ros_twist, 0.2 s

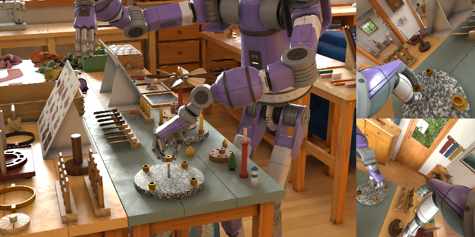R 598 -255 398, 0 0 -100, 71 70 0, 96, tips 15 -12 123, 21 106 124, 4 106 125, -13 107 122. L 547 23 95, 0 -1 -100, -70 71 0, 16, tips 15 -30 124, 24 -60 125, 6 -62 125, -10 -43 56. Base. Camera 1581 1000 701, -70 -63 -32, -67 75 -2

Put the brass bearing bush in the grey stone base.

right_twist: {linear: {x: 0.000, y: 0.000, z: 0.000}, angular: {x: 0.00, y: 0.00, z: 0.00}}
right_gripper: {position: 0.096}
right_thumb: {thumb_x: 0.000, thumb_y: 0.000, thumb_z: 0.000}
right_index: {index_x: 0.000, index_y: 0.000, index_z: 0.000}
right_middle: {middle_x: 0.000, middle_y: 0.000, middle_z: 0.000}
right_ring: {ring_x: 0.000, ring_y: 0.000, ring_z: 0.000}
left_twist: {linear: {x: -0.004, y: 0.002, z: 0.000}, angular: {x: 0.00, y: 0.00, z: 0.00}}
left_gripper: {position: 0.001}
left_thumb: {thumb_x: 0.000, thumb_y: 0.000, thumb_z: 0.000}
left_index: {index_x: 0.000, index_y: 0.000, index_z: 0.000}
left_middle: {middle_x: 0.000, middle_y: 0.000, middle_z: 0.000}
left_ring: {ring_x: 0.000, ring_y: 0.000, ring_z: 0.000}
cmd_vel: {linear: {x: 0.000, y: 0.000}, angular: {z: 0.00}}
